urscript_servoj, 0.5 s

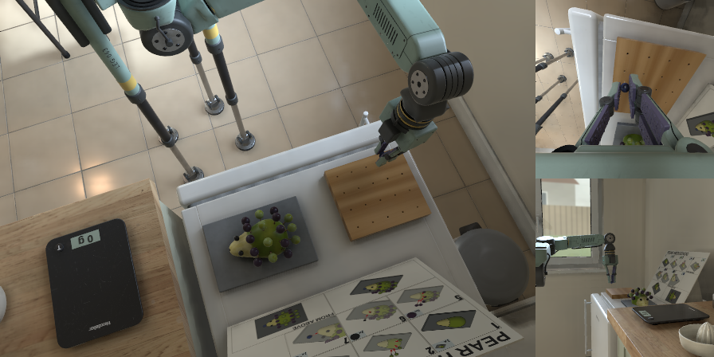R joints -71 107 86 86 66 93 -98, 724 211 940, -1 -14 -99, 99 -15 1, 13. Torso joints 618. Base. Camera 861 -132 1699, -30 14 -94, 59 81 -6
servoj([-1.2311, 1.8656, 1.5080, 1.4928, 1.1439, 1.6274, -1.7094])
rq_move(227)
set_torso([0.618])
set_base([0.000, 0.000, 0.0000])

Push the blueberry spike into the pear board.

servoj([-1.1809, 1.9735, 1.4003, 1.7105, 1.2043, 1.6497, -1.9478])
rq_move(235)
set_base([0.000, 0.000, -0.0003])
